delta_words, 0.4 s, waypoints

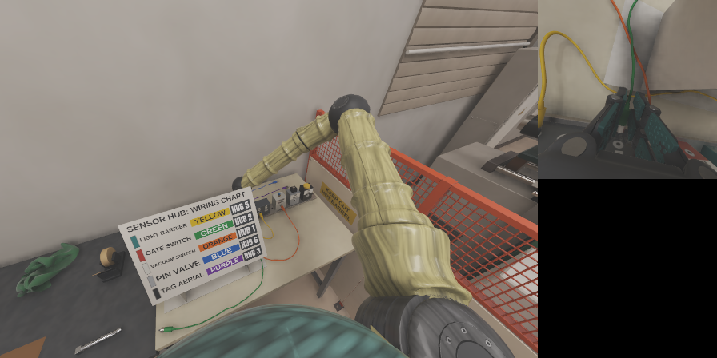R -127 753 512, -5 97 -25, -90 -15 -40, 14. Base. Camera 1679, 0 65 76, 100 0 0

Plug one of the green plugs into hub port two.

R right 1 away 1 tipaway 0 close 13 B500500500
